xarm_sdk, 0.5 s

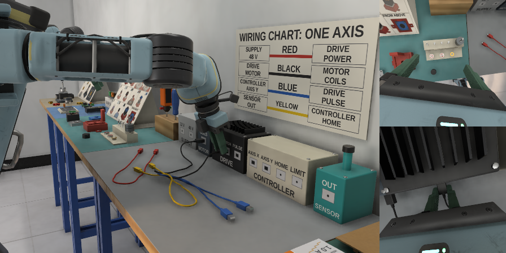R 631 -146 60, 35 0 -94, 0 -100 0, 21. L 403 384 213, 40 -13 -91, -31 -95 0, 110. Base. Camera 78 -989 350, 46 86 -22, 88 -47 0
right.set_servo_cartesian([631.2, -146.1, 60.4, -179.9, -20.2, 0.1])
right.set_gripper_position(162)
left.set_servo_cartesian([402.9, 384.2, 213.0, -179.8, -24.9, -18.0])
left.set_gripper_position(850)
base.move(0.0, 0.0, 0.0)

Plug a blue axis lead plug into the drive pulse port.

right.set_servo_cartesian([632.0, -146.6, 60.4, -179.9, -20.2, 0.1])
right.set_gripper_position(285)
left.set_servo_cartesian([402.9, 384.3, 212.9, -179.8, -24.9, -18.0])
base.move(-0.3, 0.0, 0.0)
